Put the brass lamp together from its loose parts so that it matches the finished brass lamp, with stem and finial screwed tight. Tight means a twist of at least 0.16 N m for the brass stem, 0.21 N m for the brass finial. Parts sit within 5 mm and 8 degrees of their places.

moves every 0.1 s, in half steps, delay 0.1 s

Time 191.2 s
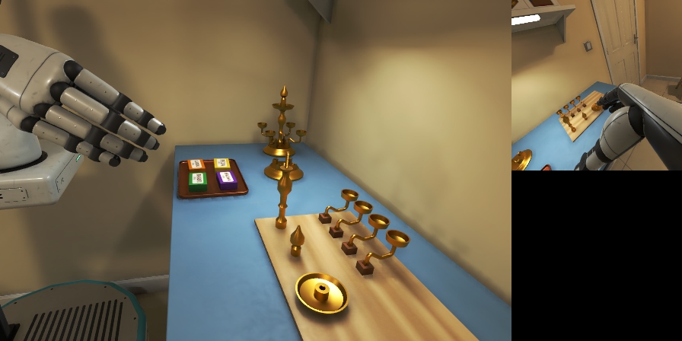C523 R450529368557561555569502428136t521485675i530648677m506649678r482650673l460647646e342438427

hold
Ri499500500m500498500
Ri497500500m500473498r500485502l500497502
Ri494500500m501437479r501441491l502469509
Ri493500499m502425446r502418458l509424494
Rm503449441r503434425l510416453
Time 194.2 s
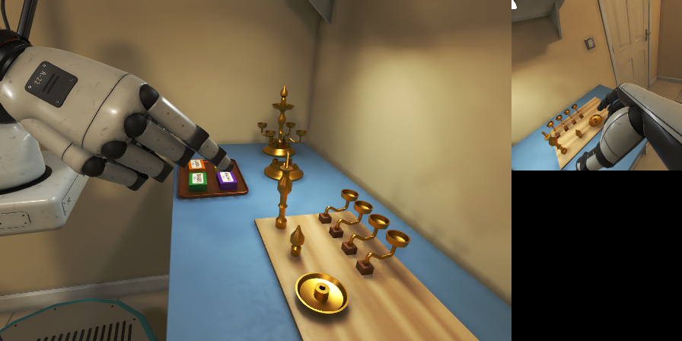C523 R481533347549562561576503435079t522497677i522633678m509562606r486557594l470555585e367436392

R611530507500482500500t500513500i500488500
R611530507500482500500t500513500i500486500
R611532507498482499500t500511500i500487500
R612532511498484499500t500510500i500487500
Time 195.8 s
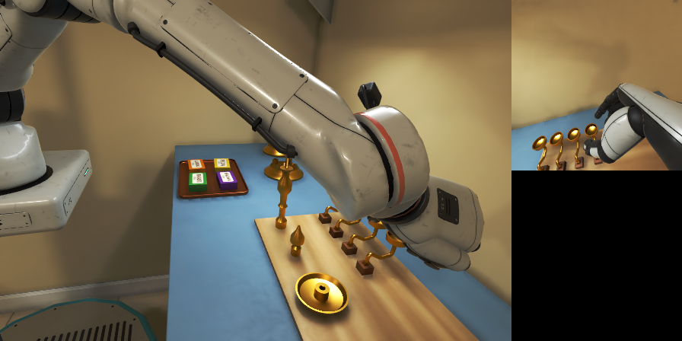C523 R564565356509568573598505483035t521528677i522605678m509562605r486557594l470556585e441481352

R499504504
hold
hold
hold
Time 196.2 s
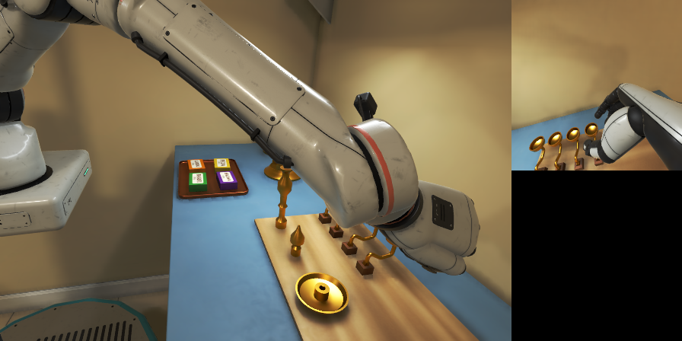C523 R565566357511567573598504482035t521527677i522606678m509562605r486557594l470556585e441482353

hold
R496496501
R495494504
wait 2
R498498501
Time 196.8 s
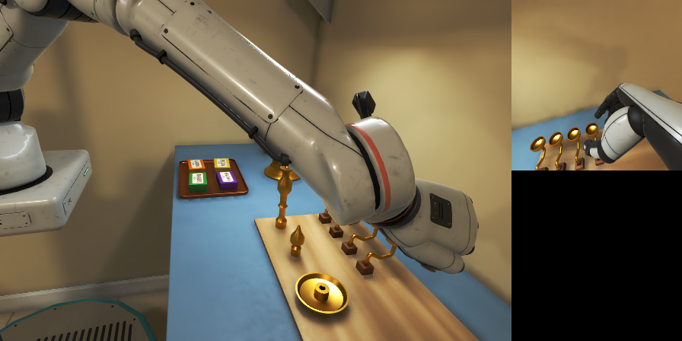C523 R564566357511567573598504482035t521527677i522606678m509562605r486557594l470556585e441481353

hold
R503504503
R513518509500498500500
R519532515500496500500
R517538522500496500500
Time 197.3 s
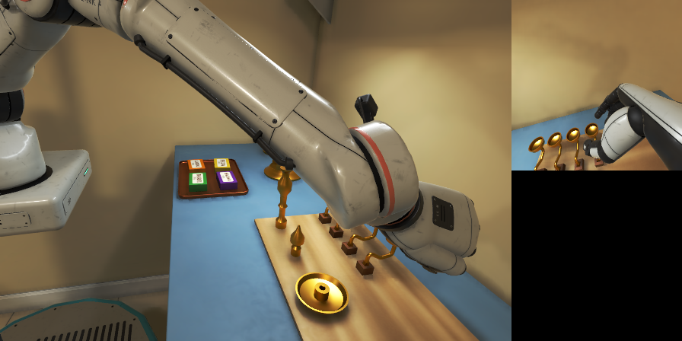C523 R566568358510568573598504482035t521527677i522606678m509562605r486557594l470556585e442484353

R510536520
R502530514
R498518509
R498506507
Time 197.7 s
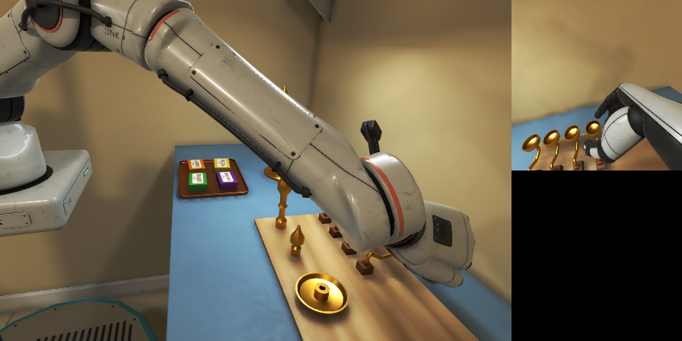C523 R569576361508568573599504485035t521527677i522606678m509562605r486557594l470556585e446490353

R499500502
hold
hold
R498496501t500506500i499495500
hold
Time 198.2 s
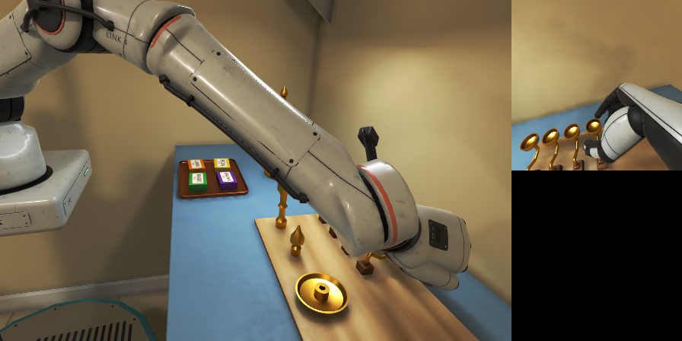C523 R569578362509567573599504484035t521527677i522606678m509562605r486557594l470556585e446491354

Rt500505500i500495500
Rt500504500i500494500
Rt500504500
Rt500504500i500494500
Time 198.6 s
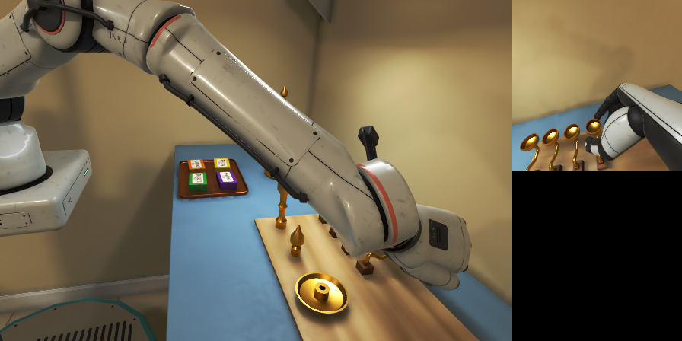C523 R569577362509567573599504484026t521534677i521600678m509562605r486557594l470556585e446491354

Rt500504500i500494500
Rt500504500i500494500
Rt500505500i500500499
Rt500503499i500495499
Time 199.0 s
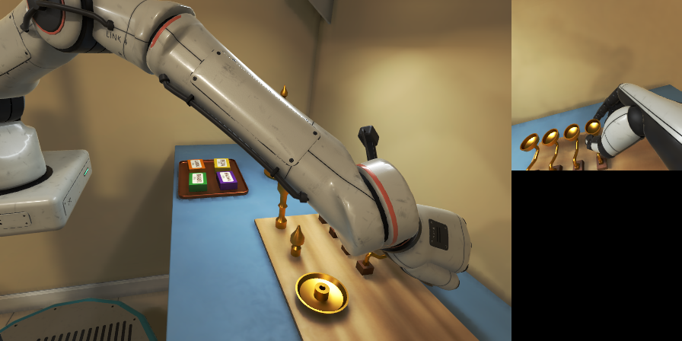C523 R569577362509567573599504484018t521538677i522595679m509562605r486557594l470556585e446491354

Rt501511497i502486497m500500497r500500497l500500497
Rt502518495i503477494m500499495r500500496l501500496
R498488501t502522494i503476493m500500495r500500496l501501496
R498474501m500500495r500500496l501501496
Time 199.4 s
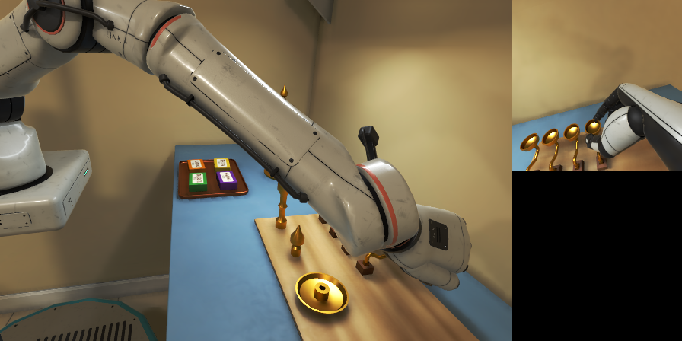C523 R569577362509567573599504484016t521540676i522592678m509561601r486557591l470556581e446490354

R498460501t502523493m500500496r500500496
R496456501m500500496r500501496l501501497
R495456518500496500500m500500496r500501496l500501497
R490454545500490500500t502522494m500500496r500501496l500501497
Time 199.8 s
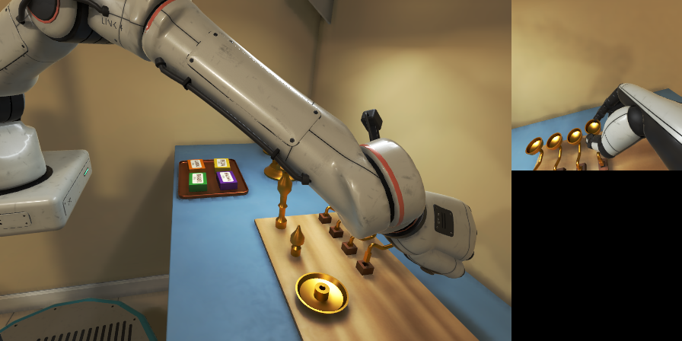C523 R569571362509568573599504484015t521540676i521592678m509562596r486557586l470557578e445487354

R482456574500484500500m500500496r499501496l500501497
R477460592500482500500
R474466604501480502500m500501497r499502498l500501498
R474476604501480502500
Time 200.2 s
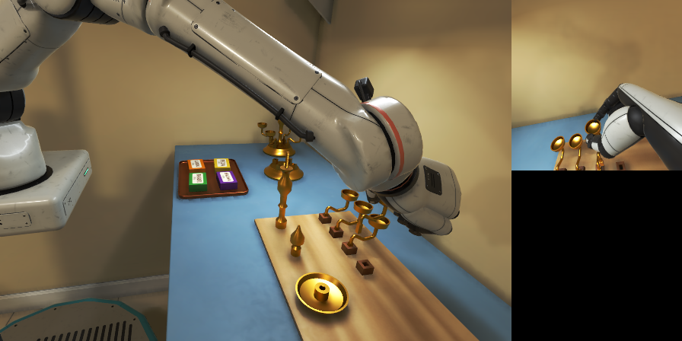C523 R566562376502567574600504493016t521540676i521592678m509562591r486558581l469559574e443480360

R476486601500480500500m500502498r500502498
R476490603502482499500
R475492606502482499500
R477494605502484499500
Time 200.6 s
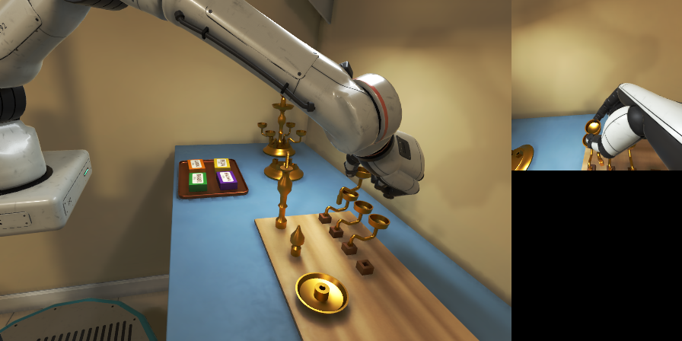C523 R560559401491567573600504509017t521540676i521592678m509564589r486560580l469559572e443475371

R480496606502484499500
R479498604500484500500
R479496606500484500500
R481494604502484499500
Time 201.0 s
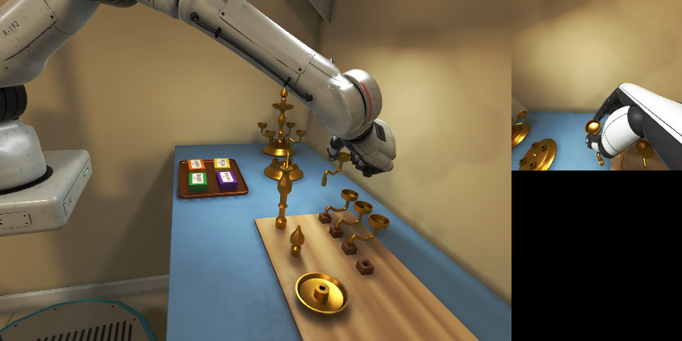C523 R556558422483567572598504520017t521540676i521592678m509564589r486561580l469559572e443474377

R481496604502486499500
R478500602502486499500
R476500603502486499500
R479498598501486498500
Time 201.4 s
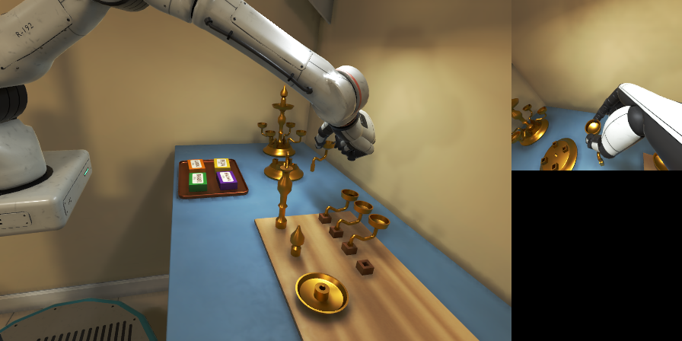C523 R552558444475567570595503531017t521540676i521592678m509564589r486561580l469559572e445475386

R479496598501486498500
R477498599502486499500
R478502602502486499500
R479502604501486498500
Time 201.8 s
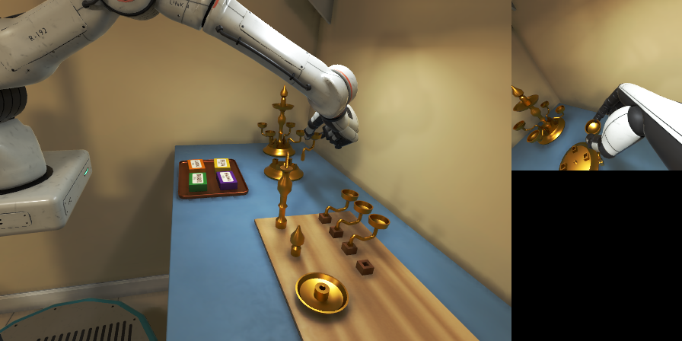C523 R547558466467567567591503542017t521540676i521592678m509564589r486561580l469559572e446478396

R478502601503486497500
R479506590503486497500
R485516563502490499500
R491526532502496499500
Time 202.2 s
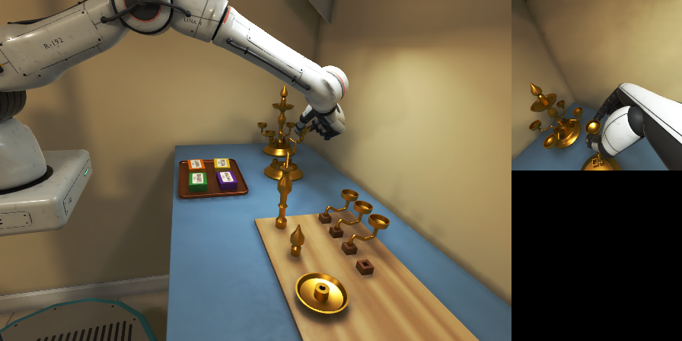C523 R542560490460567563585501553017t521540676i521592678m509564589r486561580l469559572e449486407

R497524509
hold
R499498498
hold
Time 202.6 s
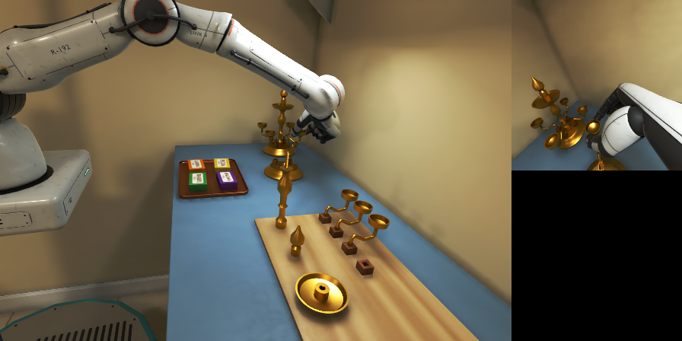C523 R541565493459566563584501554017t521540676i521592678m509564589r486561580l469559572e449488407

hold
hold
R499498496
hold
R501498496
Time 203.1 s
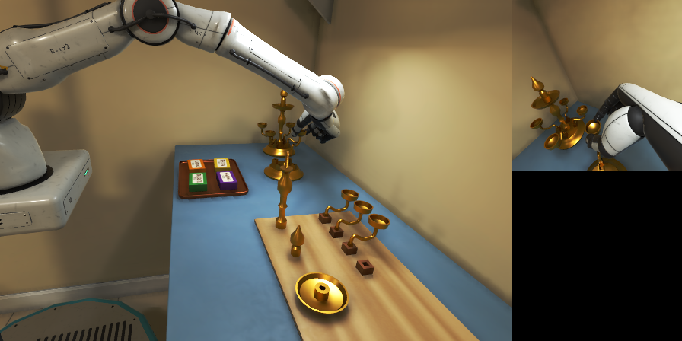C523 R542565493460566563584500554017t521540676i521592678m509564589r486561580l469559572e449488407

R499498496
hold
hold
hold
R496500501
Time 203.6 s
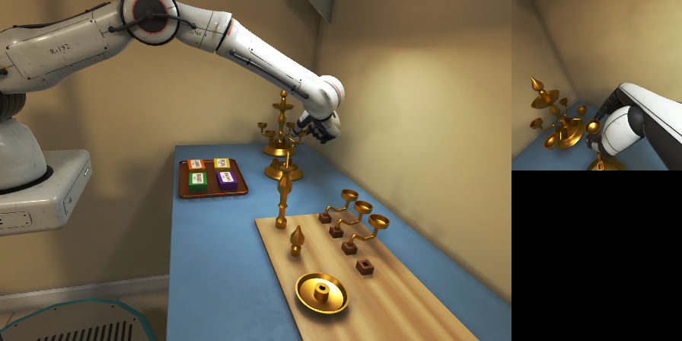C523 R542565492460566563584500554017t521540676i521592678m509564589r486561580l469559572e449488407

R495504504498498501500
R493506506
R493506504
R494508502
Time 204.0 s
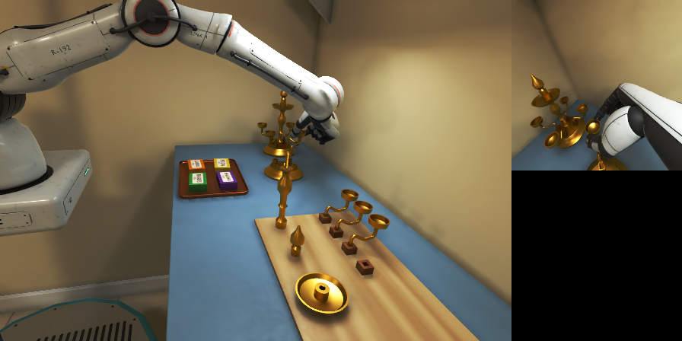C523 R541566493459567562584501555017t521540676i521592678m509564589r486561580l469559572e450488408

R496508501498498501500
R498510501
R498510499500500500500
R497510497
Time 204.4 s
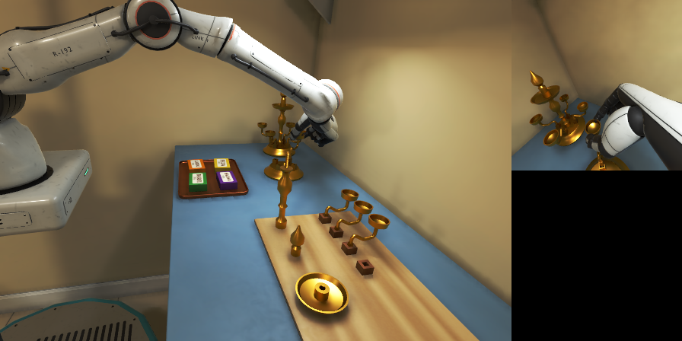C523 R540569494458567561583502555017t521540676i521592678m509564589r486561580l469559572e450490408

R498508499
R499508498
R499508498
R499506498
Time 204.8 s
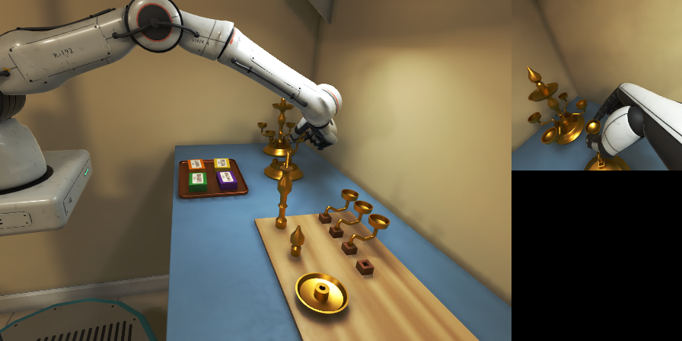C523 R540571494458567561583502555017t521540676i521592678m509564589r486561580l469559572e451491408

R499506498
hold
R498500499
R498500499
